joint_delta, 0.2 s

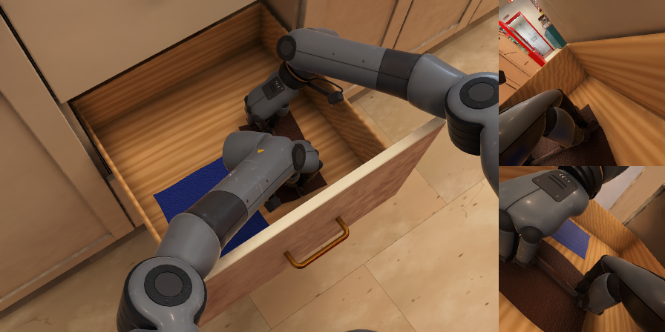R joints 67 40 -86 47 136 -53 -83, 650 -203 453, 1 0 -100, 16 99 0, 0, tips 16 38 124, 24 51 125, 6 48 125, -13 48 121. L joints 80 8 -99 61 123 -33 -52, 512 -184 454, 0 -1 -100, 15 99 -1, 0, tips 15 -36 124, 24 -49 124, 6 -49 125, -13 -48 121. Torso joints 343. Camera 222 138 1464, 34 -23 -91, -56 -83 1

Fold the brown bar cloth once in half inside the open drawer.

R512534495552497507523500t505537481i498478489m500489494r500500500 L521520500536498503523500t507461480i498521489m500511494r500499500
